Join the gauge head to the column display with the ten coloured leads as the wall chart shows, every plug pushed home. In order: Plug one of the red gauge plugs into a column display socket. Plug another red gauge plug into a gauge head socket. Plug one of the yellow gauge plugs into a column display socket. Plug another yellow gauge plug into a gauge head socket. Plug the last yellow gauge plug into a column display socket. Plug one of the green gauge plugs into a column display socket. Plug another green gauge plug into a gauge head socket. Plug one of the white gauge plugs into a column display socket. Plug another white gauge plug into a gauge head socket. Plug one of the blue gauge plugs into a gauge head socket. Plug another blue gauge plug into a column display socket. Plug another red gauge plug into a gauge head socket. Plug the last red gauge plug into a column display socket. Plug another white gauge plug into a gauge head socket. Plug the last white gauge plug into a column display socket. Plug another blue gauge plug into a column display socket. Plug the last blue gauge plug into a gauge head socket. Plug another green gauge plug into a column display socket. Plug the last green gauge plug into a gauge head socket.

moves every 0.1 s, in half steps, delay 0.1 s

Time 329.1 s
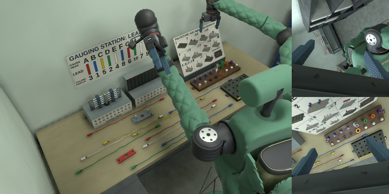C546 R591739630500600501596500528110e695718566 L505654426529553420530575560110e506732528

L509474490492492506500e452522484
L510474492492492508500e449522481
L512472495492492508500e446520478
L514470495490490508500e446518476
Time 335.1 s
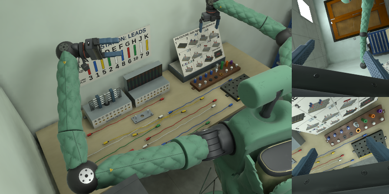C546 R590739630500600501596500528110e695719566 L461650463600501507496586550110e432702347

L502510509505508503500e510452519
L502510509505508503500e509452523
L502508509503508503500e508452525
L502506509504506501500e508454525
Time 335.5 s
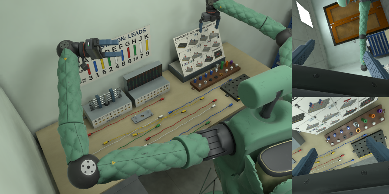C546 R590738630500600501596500528110e695719566 L461653465600503501497584554110e435693349

L504506509506506501500e510454527
L506506510506508501500e507458531
L506504510504508501500e506458533
L504504509504506501500e506460533
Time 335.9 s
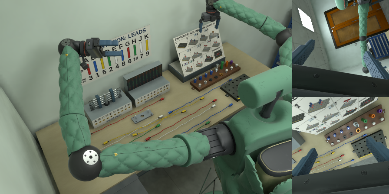C546 R590738630500600501596500528110e695719566 L461655468600504496499582557110e438684352

L506504510504506501500e506464533
L506504510504506501500e505464536
L506504510504506499500e505466536
L506504508502506499500e505468536
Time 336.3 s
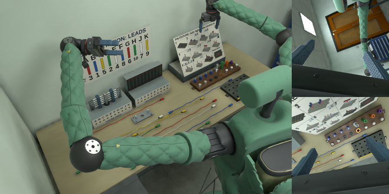C546 R590738630500600501596500528110e695719566 L461657471600504492501581559110e440677355

L506504510502506499500e503470538
L506500510504506501500e503472538
L506502510504506499500e503474538
L504502507e501476535
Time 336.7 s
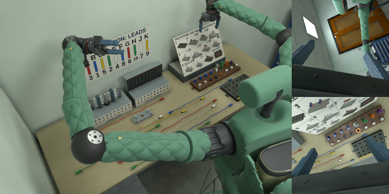C546 R590738630500600501596500528110e695719566 L461658473599504487505579561110e442672359

L505500505502504499500e502478533
L507500506502504500500e501480535
L507502506502504500500e499484537
L505500505502504499500e500484533
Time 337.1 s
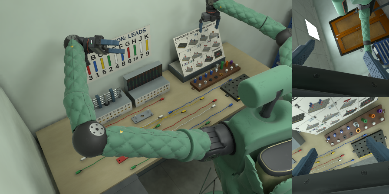C546 R590739630500600501596500528110e695719566 L461659475599503484507578562110e443668362

L505500505e498486532
L505498503500502500500e499486531
L506498501502502500500e499488529
L506500501e497492528
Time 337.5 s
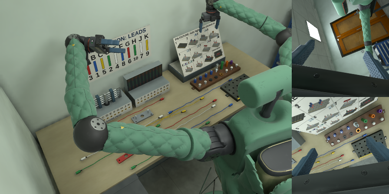C546 R590738630500600501596500528110e695719566 L461659477598503482509578562110e444666365

L506498501500502500500e497494528
Le496494526
hold
L503498497
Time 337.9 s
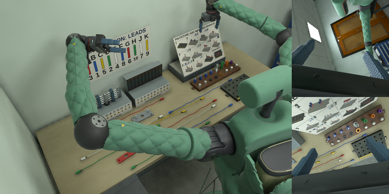C546 R590738630500600501596500528110e695719566 L462660477598502481510577563110e444665366

hold
hold
hold
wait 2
L507496498
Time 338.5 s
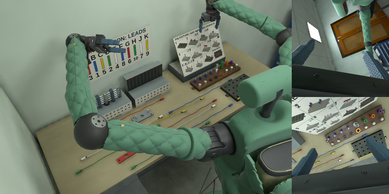C546 R590738630500600501596500528110e695719566 L462660477598502481510577563110e444665366

L511496499
hold
hold
hold
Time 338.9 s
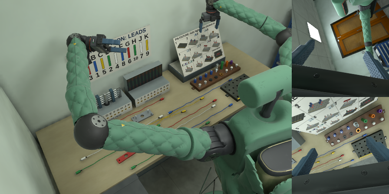C546 R590738630500600501596500528110e695719566 L462660477598502481510577563110e444665366

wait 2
Re486498505 Le495490521
hold
R505498497e488494505 Le491486520
Re488494505 L505498497e489486520
R502498499e488490505 Le487482519
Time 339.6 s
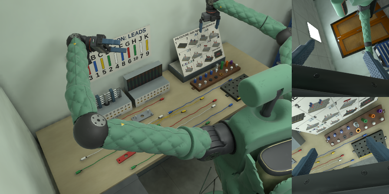C546 R591739630500600501596500528110e696717566 L462660477598502481510577563110e443662365

Re488492505 Le487484519
Re490490506 Le487480519
Re490488506 Le487478519
Re490486506 L505498497e485476519
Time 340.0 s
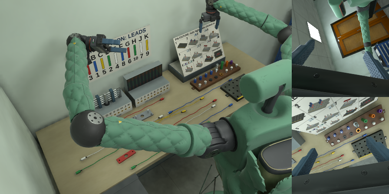C546 R590739630500600501596500528110e697714566 L462660477598502481510577563110e442659365

Re490484506 Le483476518
Re490482506 Le483474520
Re490482506 Le483474520
Re490482506 L502498499e483474520
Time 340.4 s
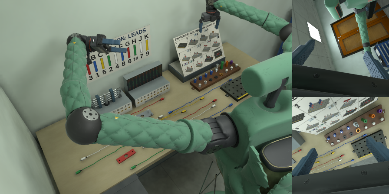C546 R590739630500600501596500528110e698709566 L463660477598502481510577563110e439654364

Re490480506 Le483474520
Re488482505 Le483476520
Re488482505 Le484474521
Re489482503 Le484476521
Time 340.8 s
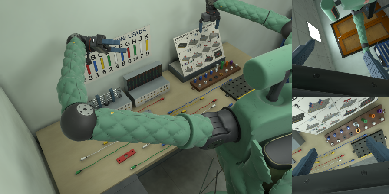C546 R590739630500600501596500528110e699705566 L462660478598502481510577563110e437648364

Re489482503 Le483478520
Re488482505 Le483478520
Re486482505 Le482478522
Re486482505 L505496497e482476522
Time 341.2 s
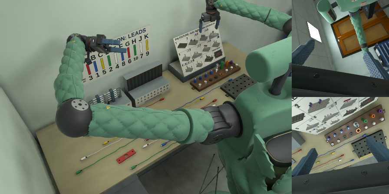C546 R590739630500600501596500528110e700700566 L462660477598502481510577563110e435643364

Re486482505 Le482476522
Re486480505 Le482476522
Re486478505 Le482476524
Re484480504 Le483478525
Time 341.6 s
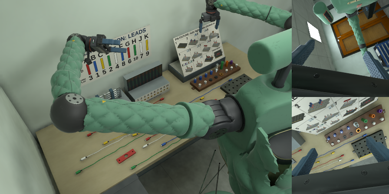C546 R590739630500600501596500528110e701695566 L463660478598502481510577563110e433637365

R504496499e484486504 Le484484523
Re484488504 Le484490523
Re483490504 L503494497e486492521
Re483492504 Le486494521
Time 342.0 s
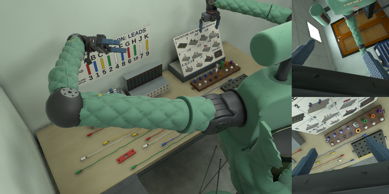C546 R591739630500600501596500528110e701691566 L462660478598502481510577563110e432633365

hold
Re483496504 Le488498522
R503496497
hold
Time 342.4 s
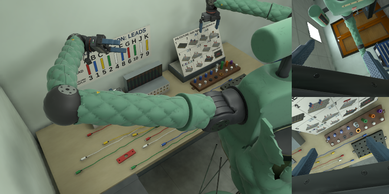C546 R590739630500600501596500528110e701689566 L462660478598502481510577563110e431631365

hold
L505494497
hold
hold
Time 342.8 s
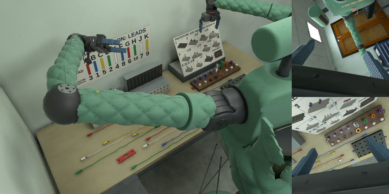C546 R590738630500600501596500528110e701689566 L462660478598502481510577563110e431631365

R500496494500502500492 L501502494502500500492
R493496488500504500483 L499510489502500500483
R476496473500508500500 L491532477501500504500e489514510
R459496457500514500488 L482558465502500509481e491514504
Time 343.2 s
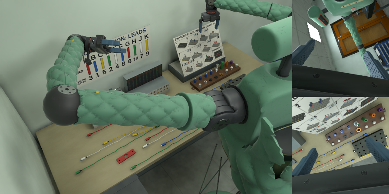C546 R589738629500600501597500526093e700689566 L462662477598503481510577563094e431632364

R440500444500520500500 L472584456503502513500e487526501
R425504436500524500491 L465602452504502516492e485534502
R414504431500524500500 L461612451504502517500e485534502
R414504431500524500492 L460612453504502517491e484534504
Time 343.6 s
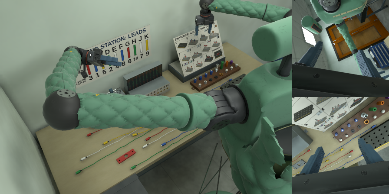C546 R575739617501600501599499511076e691690568 L454681468597512481503576565077e431634361

R416510432500526502500 L463614458505502520500e482540506
R420514434500526502492 L466612463505502522492e481540510
R424516433500526500500 L466610465506502524500e481540510
R423520427500526500491 L459612465506502526492e481540512
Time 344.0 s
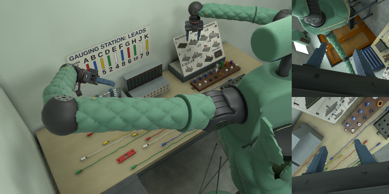C546 R556742603501600501600500492060e678692570 L445707459595526481493574567060e430638360

R425528430500526500500 L457612466505502528500e480544514
R420536431500526502492 L456620468507502531491e480546514
R423540435501526502500 L454618478509502531500e478552515
R428542441501526502492 L450614485508502533492
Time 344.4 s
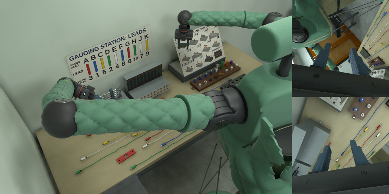C546 R539749589501600501596499473043e664697570 L436732453588545482480568571043e427643362

R436550443500526500500 L449614491508502535500
R440558444500526500491 L447618497509502537492
R443564447500526502500 L445618507509502539500
R447570448500526502495 L442618516510502542495
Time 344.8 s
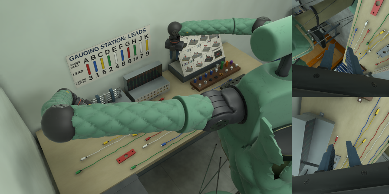C546 R525761577501600501589499455026e651704568 L423758452574566484466557575027e424652364

R450578452500524500500 L441616529512502544500
R453586455500524500500 L441614537511502546500
R458590461502526500500 L442610543513502549500
R465592468501526502500 L442602549513502549500
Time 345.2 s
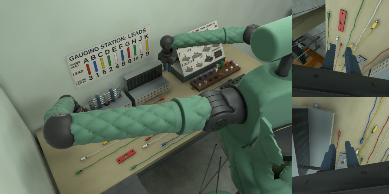C546 R514779567502600500579499439021e639715565 L410784459550586488453538579022e420667366

R472598472500526502500 L444598558514504551500
R479600478500526502500 L445594564514502553500
R484602483502526500500 L442586574512502550500
R488600491502524500500 L441578578512502544500
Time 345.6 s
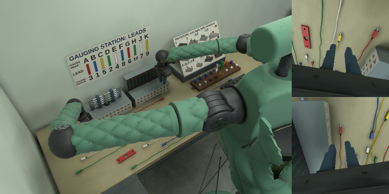C546 R507801562501600500566499425021e633727560 L397806471516599496445512583022e418690369

R493584494502520500500 L453566573507500529500
R499566496500518502500 L464550561
R504540499500512502500 L480528540
R506518500 L493510521501500502500
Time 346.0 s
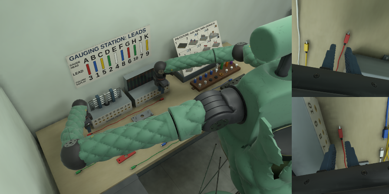C546 R506818561501600500554499416021e630735556 L386820486501600500445500583022e420714374

R507504498502502500500
R505498497 L502494500
hold
hold
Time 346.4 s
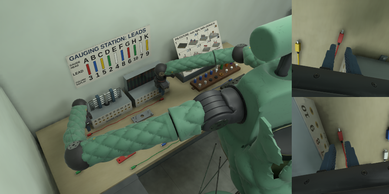C546 R507820561501600501552500415021e630736556 L386821488500600500445500584022e421715375

hold
hold
L500494498
R505494497 L501494496
